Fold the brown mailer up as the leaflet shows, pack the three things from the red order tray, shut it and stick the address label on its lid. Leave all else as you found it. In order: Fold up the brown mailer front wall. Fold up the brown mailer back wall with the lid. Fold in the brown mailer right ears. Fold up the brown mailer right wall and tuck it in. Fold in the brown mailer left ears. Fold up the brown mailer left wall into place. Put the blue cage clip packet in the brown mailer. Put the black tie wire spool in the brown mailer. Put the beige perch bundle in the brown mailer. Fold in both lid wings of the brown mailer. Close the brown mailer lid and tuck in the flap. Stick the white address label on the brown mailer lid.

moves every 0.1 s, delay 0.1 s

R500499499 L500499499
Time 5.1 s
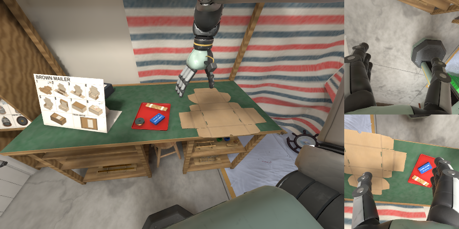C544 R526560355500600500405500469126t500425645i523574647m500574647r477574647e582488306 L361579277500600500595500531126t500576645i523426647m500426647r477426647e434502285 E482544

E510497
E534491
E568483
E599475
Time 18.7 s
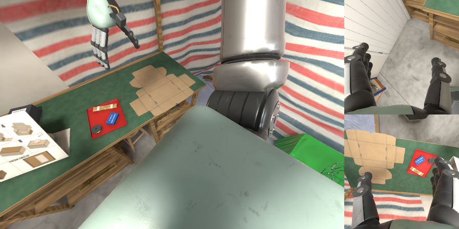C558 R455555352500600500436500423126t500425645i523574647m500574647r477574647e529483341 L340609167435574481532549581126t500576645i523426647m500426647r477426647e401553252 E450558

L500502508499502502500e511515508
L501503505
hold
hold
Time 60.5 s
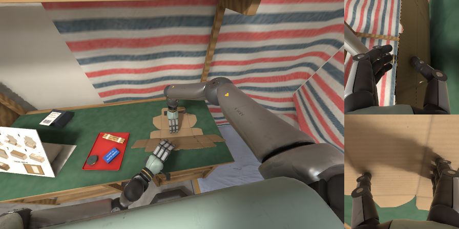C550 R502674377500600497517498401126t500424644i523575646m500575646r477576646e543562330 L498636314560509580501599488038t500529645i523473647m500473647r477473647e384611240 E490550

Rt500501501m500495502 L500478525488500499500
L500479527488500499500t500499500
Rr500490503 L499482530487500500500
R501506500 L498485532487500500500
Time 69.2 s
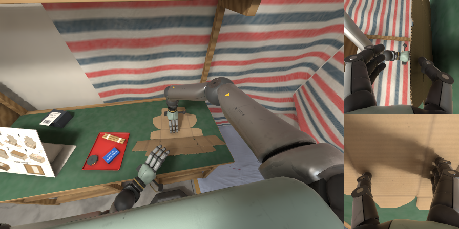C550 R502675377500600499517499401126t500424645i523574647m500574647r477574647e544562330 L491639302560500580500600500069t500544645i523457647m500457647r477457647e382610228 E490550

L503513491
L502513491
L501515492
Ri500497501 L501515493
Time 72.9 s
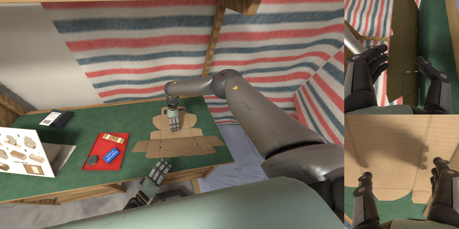C550 R502666375500600501529501404126t500424645i523573647m500573647r477574647e549554332 L495653291559500581500600500055t500537645i523465647m500465647r477465647e388616222 E490550

R503492486500484500500 L506503491t500495500i500505500m500505500r500505500
R504493486500484500500 L506503491500499501500t500495500i500505500m500505500r500505500
R503492486500484500500e509493501 L508505493500498500500t500495500i500505500m500505500r500505500e509508499
R504492487500484500500e511496501 L508508495501498500500t500495500i500505500m500505500r500505500
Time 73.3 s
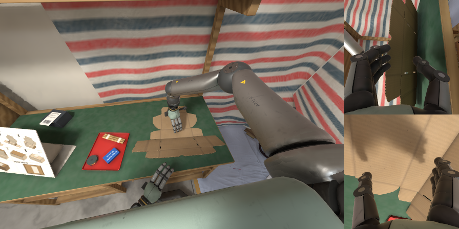C550 R503663370500600501551501414126t500424645i523573647m500574646r477574647e554549332 L497654288557500582500600500045t500532645i523470647m500470647r477470647e391618221 E490550

R504491488500484500500 L508510498501498500500t500495500i500505500m500505500r500505500
R504491487499484500500 L509511499500498500500t500495500i500505500m500505500r500505500
R503492486499483500500 L509512500t500495500i500505500m500505500r500505500
R503492486500484500500 L508511500500498500500t500495500i500505500m500505500r500505500
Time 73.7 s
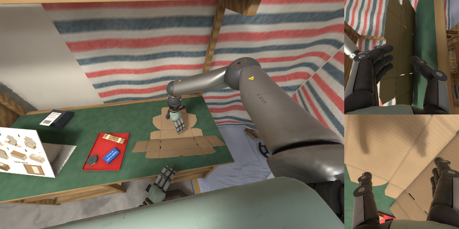C550 R504660364500600500571500429126t500424645i523574647m500574646r477574647e558545332 L501660288555499584500600501034t500527645i523476647m500476647r477476647e397623220 E490550

R503492487500484500500 L508511500500498500500t500495500i500505500m500505500r500505500
R503492487500484500500 L509511500500498501500t500495500i500505500m500505500r500505500
R504495484500484500500 L509511500500498501500t500495500i500505500m500505500r500505500
R505499479500483500500 L508511500500498500500t500495500i500505500m500505500r500505500
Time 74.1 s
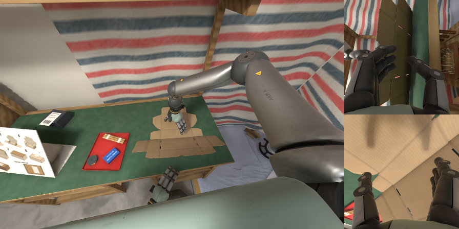C550 R506657359500600500586501448126t500424645i523574647m500574646r477574647e561541332 L504665288552499585499600501022t500521645i523482647m500482647r477482647e403626219 E490550

R506501477500482500500 L507512500499498500500t500495500i500505500m500505500r500505500
R505502476500482500500e509500499 L508512501499498500500t500495500i500505500m500505500r500505500
R505501476500483500500e511505500 L507510502t500495500i500505500m500505500r500505500e512508503
R505501476500483500500 L506507504t500495500i500505500m500505500r500505500
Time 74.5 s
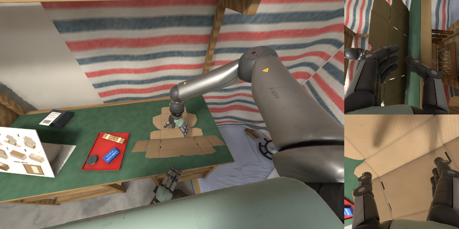C550 R508657349500600501596501473126t500424645i523574647m500574646r477574647e565539332 L507669289550500586500600500011t500516645i523487647m500487647r477487647e409629219 E490550

R504501477500483500500 L505505505t500495500i500505500m500505500r500505500
R504501476500482499500 L504506505t500495500i500505500m500505500r500505500
R504500477500482500500 L504506505t500495500i500505500m500505500r500505500
R504501479500484500500e506503500 L504506505t500495500i500505500m500505500r500505500
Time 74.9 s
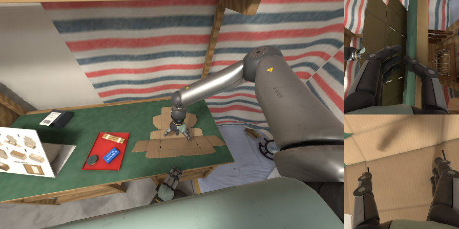C550 R510658339500600501600500500126t500424645i523574647m500574646r477574647e567538332 L509672292550500586500600500000t500511645i523493647m500493647r477493647e412630220 E490550

R504501487500491500500 L503504503t500495500i500503500m500503500
R502500495499497500500 Lt500497499i500503499m500503499r500503499
R500500499 Lt500487494i500507497m500509496r500507497
Lt500478487i500512494m500514493r500512494
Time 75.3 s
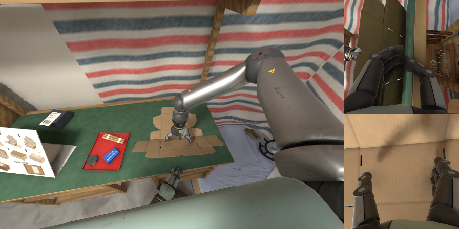C550 R511659336500600500600500509126t500424645i523574647m500574646r477574647e568540332 L510674293550500586500600500000t500508645i523498646m500494647r477498646e413631220 E490550

Lt500472481i500515492m500518490r500514492
Lt500475483i500510494m500519490r500510494
L500499498t500478485i500505497m500521490r500505497
R501500499 L499499498t500481487i500501500r500501500
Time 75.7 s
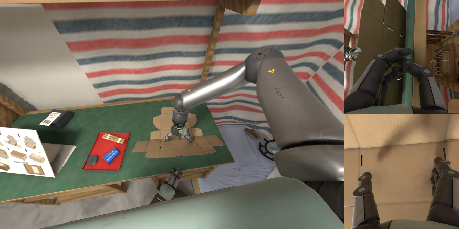C550 R511659336500600500600500508126t500424645i523574647m500574646r477574647e568540332 L510673293550500586500600500000t500498640i523511639m500489648r477511639e413631220 E490550

Lt500484489i500499501
Lt500488492i500497502m500521491r500498502
Lt500490494i500497502m500520492r500497502
Lt500493496i500495503m500518493r500495503
Lt500500501i500492504m500513495r500492504
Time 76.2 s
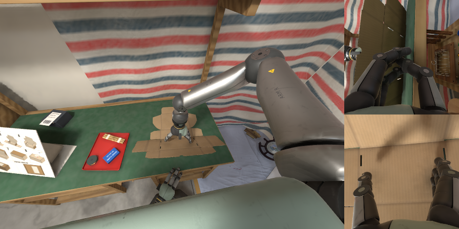C550 R511659336500600500600500508126t500424645i523574647m500574646r477574647e568540332 L509673292550500586500600500000t500497640i523508641m500488649r477509641e413631220 E490550

Lt500504502i500491504m500510496r500490504
Lt500501501i500494503m500511496r500494503
Lt500493496i500501500m500514494r500501500
Lt500486492i500506497m500517492r500506497
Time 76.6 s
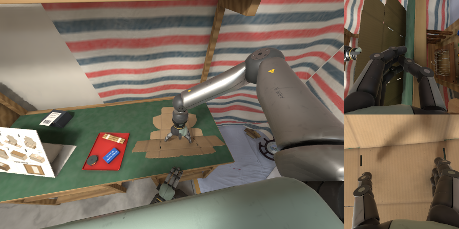C550 R511659336500600500600500508126t500424645i523574647m500574646r477574647e568540332 L509673292550500586500600500000t500501643i523500645m500490649r477500645e413631220 E490550

Lt500489493i500505497m500516493r500505497
Lt500492496i500502499m500515494r500501499
Lt500491495m500517493r500501500
Lt500490494i500501500m500518492r500501500
Lt500492495i500499500m500516493r500500501
R500500499 Lt500495497i500498501m500515494r500498501
R500503498e499507500 Li500498501
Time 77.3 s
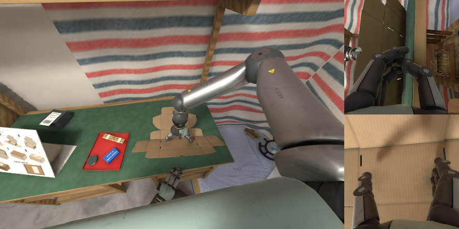C550 R511659336500600500600500508126t500424645i523574647m500574646r477574647e568540332 L509673292550500586500600500000t500498641i523505643m500489649r477505643e413631220 E490550

R499507496e501512501 Lt500493496i500499500r500499500
R500509495e502515501 Lt500491495i500501499m500517493r500501499
R501509496 Lt500490495i500502499r500502499
R502511495e501514500 Lt500489494i500502499m500518492r500502499
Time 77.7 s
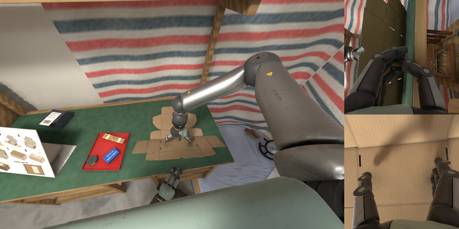C550 R511663334500600500600500508126t500424645i523574647m500574646r477574647e569545332 L509674292550500586500600500000t500499641i523504643m500489649r477504643e413631220 E490550

R500510495 Lt500491495i500501500m500517493r500501500
R500509496 Lt500496498i500498501m500515494r500498501
R499507498 Lt500498499i500497502m500514495r500497502
R500507498 Lt500499500i500497502m500513495r500496502
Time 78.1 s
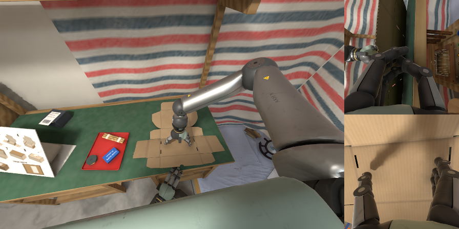C550 R511666333500600500600500508126t500424645i523574647m500574646r477574647e569548332 L509672292550500586500600500000t500498641i523504643m500489649r477504643e412630220 E490550

R500507498 Lt500497499i500498501r500498501
R500507498 Lt500499499i500498501m500512495r500498501
R500507498e500510500 Lt500499499
R501507498e504513499 Lt500498498r500499500e503498500
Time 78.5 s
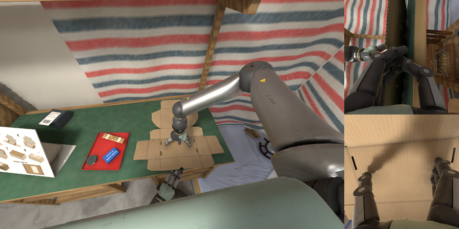C550 R510669333500600500600500508126t500424645i523574647m500574646r477574647e568550332 L509672292550500586500600500000t500500642i523502644m500490649r477502645e412631220 E490550

R502508498 Lt500493496i500501499m500514494r500501499
R502508499e504510499 Lt500489494i500504498m500515493r500503498
R502508498 Lt500486492i500506497m500517492r500505498
R502507499r500497501 Lt500486492m500517492r500504498
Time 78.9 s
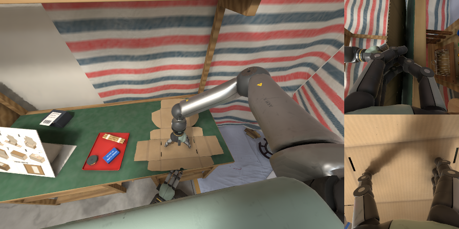C550 R510672333501600500600499508126t500424645i523574647m500574646r477576646e568554332 L510673292550500586500600500000t500500641i523503643m500490649r477504643e413631220 E490550

R502508499 Lt500491495i500501500m500515493r500501500
R502509498t500501500r500496501 Lt500495498i500497501m500513494r500497501
R502509499r500495502 Lt500496498i500496502r500496502
R502509499 Lt500496498m500513494
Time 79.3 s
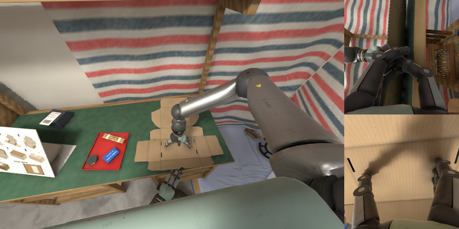C550 R510673332501600500600499508126t500423645i523574647m500574646r477576645e568555332 L509673292550500586500600500000t500499641i523505643m500490649r477505643e413630221 E490550

R502509499t500502500 Lt500494497
Rr500494503 Lm500514494r500498501
Rt500503501
Lt500495497m500513494
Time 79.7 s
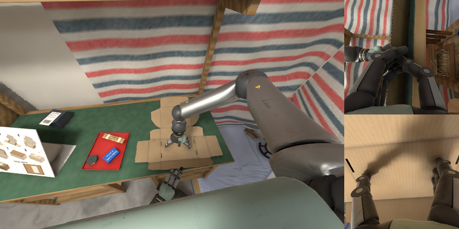C550 R511674332501600500600499508126t500423644i523574647m500574646r477576646e568556332 L509673293550500586500600500000t500500642i523503644m500490649r477505643e413630221 E490550

Rm500500501r500494503
Rt500504502r500493503 Lt500494497
Lt500492496i500501499m500515493r500499500
Rr500493502
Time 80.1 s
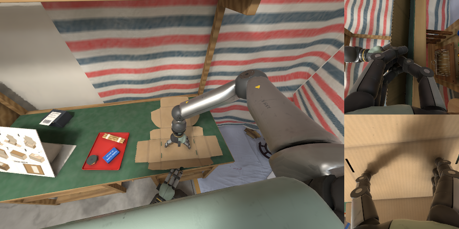C550 R511674332501600500600499508126t500423644i523574647m500574647r477575647e568556332 L510673293550500586500600500000t500499641i523503643m500490649r477506642e413630221 E490550

Rt500504502m500499500
Rr500493502 Lt500491495i500501499
Rt500505502r500493502 Lm500516493
Lt500490495i500501500r500499501
Rt500505503 Li500501500
Rr500493503 Lt500491495
Rt500506503 Lt500497498i500497501m500513494r500496501
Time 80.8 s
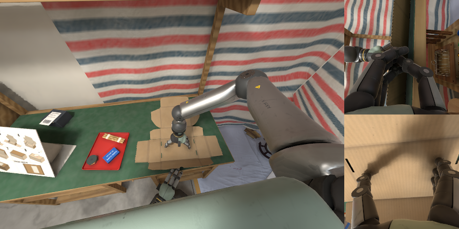C550 R511674332500600500600500508126t500423645i523574647m500574647r477574646e568556332 L509673293550500586500600500000t500498641i523505643m500490649r477506642e413630221 E490550

Rr500493503 Lt500498499i500496502m500512495r500495502
Lt500496498i500498501m500513494r500497501
Lt500489494i500503499m500517492r500499500
Lt500490494m500516492
Lt500491495i500502499m500516493r500499501
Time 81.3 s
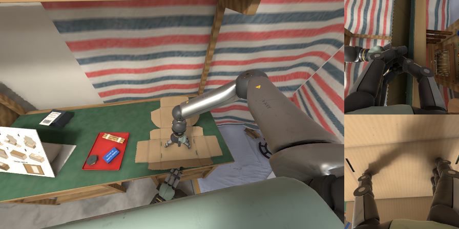C550 R511674332500600500600500508126t500424645i523574647m500574647r477574647e568556332 L509673293550500586500600500000t500499641i523504643m500490649r477506642e413630221 E490550

Rt500506501 Lt500493496m500515493r500498502
Lt500492496r500498501
Lt500494497i500499501r500498501
Rm500499500
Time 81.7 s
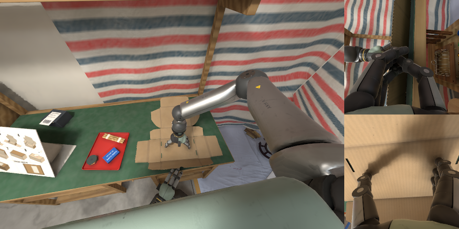C550 R511674332500600500600500508126t500425645i523574647m500574647r477574647e568556332 L509673293550500586500600500000t500499641i523505643m500490649r477506642e413630221 E490550

Rt500505502
Lt500495497i500499500m500514494r500497501
Lt500495498i500499500r500497502
Lt500495497r500497501
Lt500493496i500500499m500515493r500498501
Rt500504503r500492503 Lt500494497i500500499m500514494
Rm500499501 Lt500491495i500502499m500516493r500499500
L501498500t500490494m500517492
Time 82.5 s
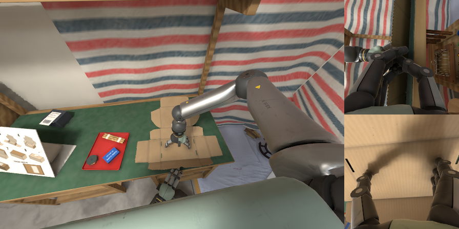C550 R511674332500600500600500508126t500424645i523574647m500574646r477574647e568556332 L509673293550500586500600500000t500499641i523504643m500490649r477506642e413630221 E490550

Rr500493502 L500494501498500500500t500496497i500498501m500512494r500495502
L500489503496500500500t500507502i500489503m500504496r500487504
Rt500504501 L499486508494500500500t500515504i500483504m500498497r500485504
L499485512493500499500t500515504m500498498r500484504
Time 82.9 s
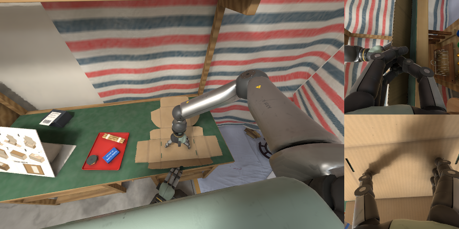C550 R511674333500600500600500508126t500425646i523574647m500574647r477573647e568556332 L509670294550503586500600496000t500501641i523499644m500489648r477504642e409629221 E490550

L498486515493500499500r500480505
L499488517492500500500r500481505
Rr500494502 L499490518490500500500i500498500r500481505
Rt500503501r500495502 L499492519488500499500r500483504
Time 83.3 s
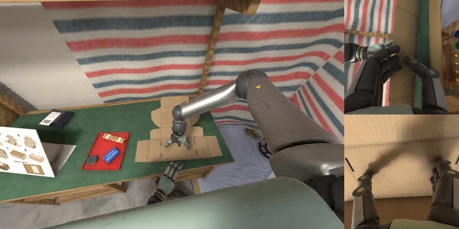C550 R511674333500600500600500508126t500425645i523574647m500574647r477573647e568556332 L509665300550513586501599484009t500514645i523488646m500487647r477491644e405627225 E490550

L499494520486500499500r500485504e490493517
L499497521484500499500r500488504
L499500521483500499500
Rm500499500r500496502 L499503520483501499500r500495502
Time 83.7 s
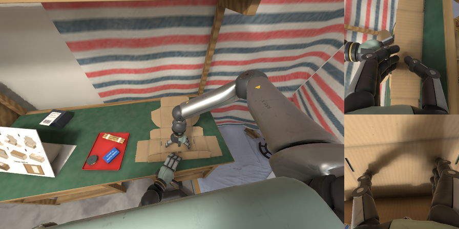C550 R511675333500600500600500508126t500425645i523574647m500574647r477573647e568556332 L508663308550530581504593463010t500514645i523487646m500487647r477480648e401625232 E490550

L499506519484501499500r500499501
L499509517484500500500r500504500
Rt500502501 L498511516485500500500r500505498
L498512514486500500500t500497499i500502499m500502499r500509496
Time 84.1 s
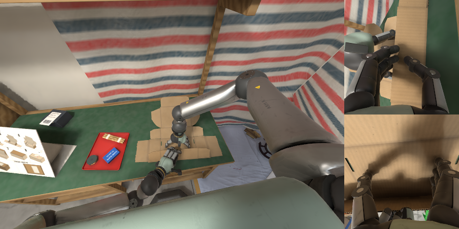C550 R511675333500600500600500508126t500425645i523574647m500574646r477573647e568556332 L508665314551545573505583445009t500514644i523487646m500487647r477475650e399623238 E490550

L498512511488500500500t500494498i500504499m500504499r500511496
Rr500497501 L497512510490499500500t500492497i500505498m500506498r500514496e498495515
L497511508t500491497i500506498m500506498r500517496
Lm500505498r500517495
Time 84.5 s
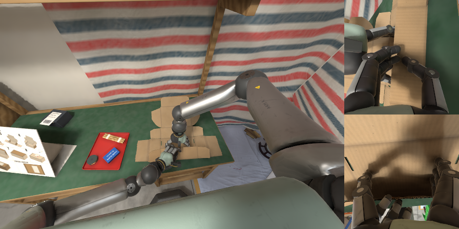C550 R511675333500600500600500508126t500425645i523574647m500574646r477573647e568557333 L508668318553556563506572431000t500507641i523491645m500491645r477474648e397620245 E490550

Ri500499500 Lt500496499m500503499
Lt500498500i500501500r500515496
Rr500498501 L497509503500499502500t500500501i500498501m500501500r500513497
L499505500505499502500t500501502r500512497
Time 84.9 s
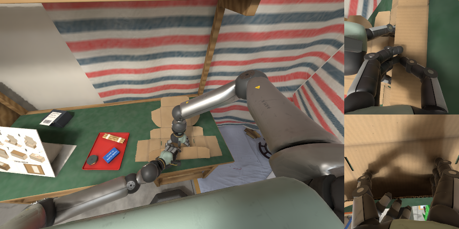C550 R511675333500600500600500508126t500425645i523574646m500574646r477573647e568557333 L508668318553556564506572431000t500505640i523494644m500492645r477475648e397620245 E490550

Rt500502501i500499501 L499500495511499502500t500502502i500497501m500500501
L500498491513499502500t500503502r500511497
Rm500500501 L500497488512499501500t500504502i500498501m500501500r500509498
L500496487511500501500t500505502i500498501m500499500r500508498
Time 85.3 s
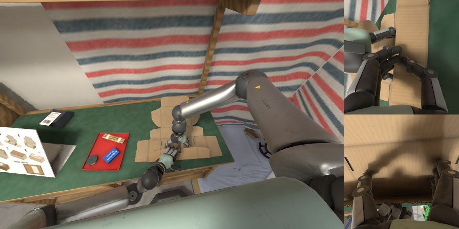C550 R511675332500600500600500508126t500425645i523575647m500574646r477573647e568556332 L508665315551546573505583444000t500506642i523491645m500491646r477478648e398622239 E490550

Rt500501500r500499500 L500497486511500502500t500505502i500497501r500507498
Rm500499500 L500499486511499501500t500504502r500506498
Ri500498501 L501501485511499501500t500503501
L501502485511500501500t500504502i500498501m500496501r500510499
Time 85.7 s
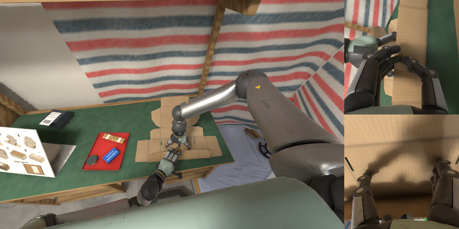C550 R511675332500600500600500508126t500425645i523574647m500574647r477573647e568556332 L508663310551534579504591459003t500511644i523488646m500490646r477478648e400624233 E490550

L501502484511500501500m500495501r500512498
Rt500501501 L500504484511500501500r500513498e506504491
Ri500498500m500499500 L501506484510500501500m500495502r500514497
L501507485510499501500m500495502r500515496
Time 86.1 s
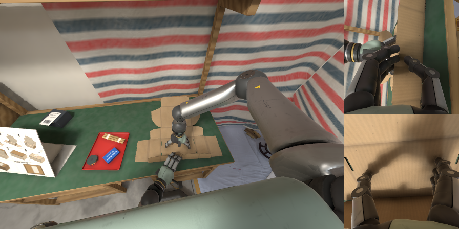C550 R511675333500600500600500508126t500424645i523574647m500574647r477573647e568556332 L508663305551521584502597474007t500514645i523487647m500489645r477481649e402626229 E490550

Rr500500501 L501508484511499501500m500494502r500515495
Rr500500501 L500512482511500501500r500516494
Rr500501500 L500515479510500501500r500517494
Rr500500499 L501516479508500501500m500493503r500518493
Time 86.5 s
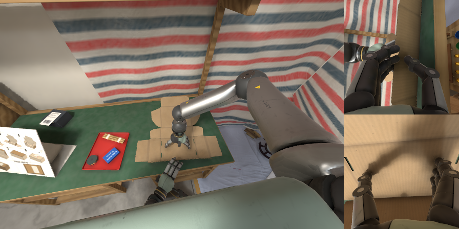C550 R511675333500600500600500508126t500424645i523574646m500574646r477573647e568556332 L509666297550508586501600490008t500514645i523487647m500489645r477481649e407628224 E490550

L502516483507500501500r500519492
Ri500498501m500499501 L501511490r500519492
Lm500491504r500519492
L500503500500499500500m500489504r500519491
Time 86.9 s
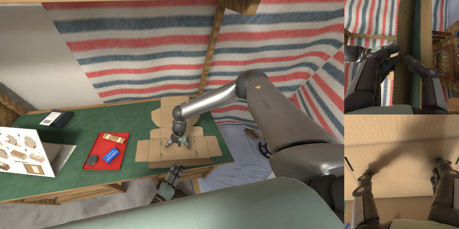C550 R511675333500600500600500508126t500424645i523574646m500574647r477574646e568557332 L509669293550503586500600497005t500514645i523487647m500491645r477483648e410629221 E490550

L500503500m500488504r500520491
Rr500501500 Lm500487505
Lm500486505r500521491
Rt500501500 L499501498m500485505r500521490
L498500496m500484506r500522490
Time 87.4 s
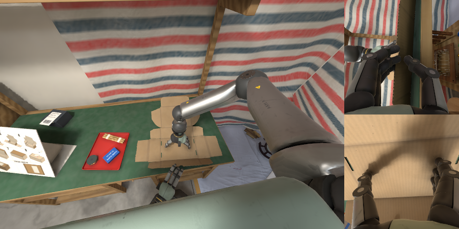C550 R511675333500600500600500508126t500424645i523574646m500574647r477574646e568557332 L509669293550502587500600498005t500514645i523487647m500491645r477484648e410629221 E490550

L496498493m500483506
Rr500500501 L495497492m500482506r500521490
Ri500498502 L495497491m500480506r500520490
L497497491m500492502r500514492
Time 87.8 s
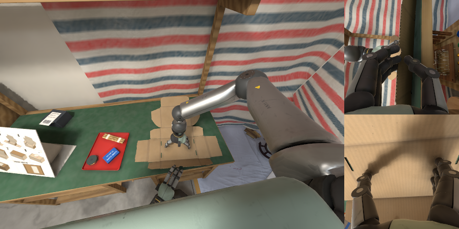C550 R510675332500600500600500508126t500424645i523574646m500574647r477574647e568556332 L508668291550503587500600497016t500514645i523487647m500481649r477497642e408628219 E490550

Rm500498500 L498497492m500507498r500505497
L498497492m500511497r500500499e496498500
L498496492m500509497r500496502
Rt500501501 L498495494500500500500r500490505
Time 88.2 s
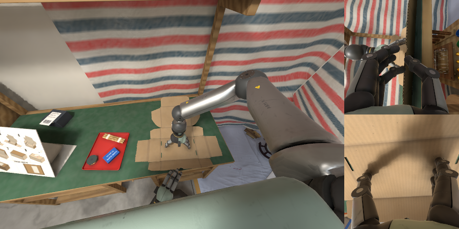C550 R511675333501600500600499508126t500424645i523574647m500574646r477574647e568556332 L507666287550503587500600497013t500515645i523487647m500484648r477503639e407628219 E490550

Ri500498500r500501499 L499497496r500487507
Lr500488506
Rm500499501
Ri500498500 Lr500496502
